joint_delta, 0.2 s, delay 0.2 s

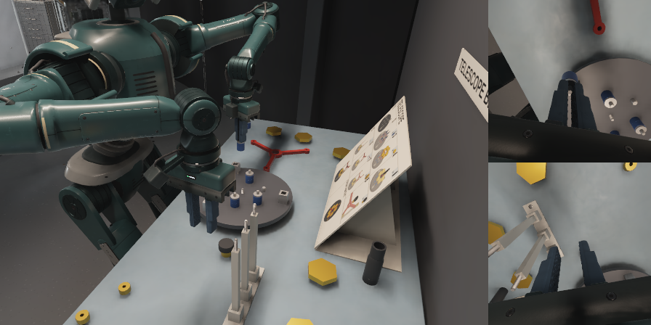R joints 115 70 -113 116 -83 87 -36, 397 -321 982, 1 -2 -100, -99 17 -1, 26. L joints 108 40 -113 134 -87 73 -29, 306 130 932, 0 2 -100, 87 -50 -1, 7. Torso joints 385. Base. Camera 622 -753 1382, -28 82 -50, 94 33 1

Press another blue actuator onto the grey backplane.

R500500500500500499500500 L440303532396485480604493 B500500500
